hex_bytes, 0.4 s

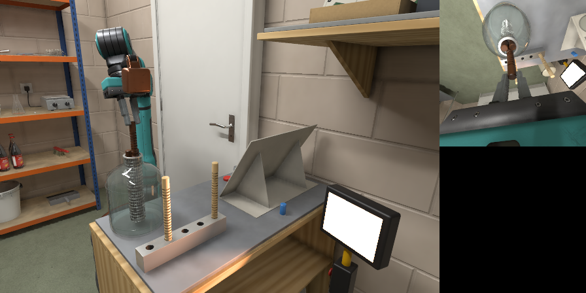R -249 161 768, 23 94 -26, 74 1 67, 18. Camera 517, 0 29 96, 100 -1 0

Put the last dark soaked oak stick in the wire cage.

9197FFAFF800800800EBB
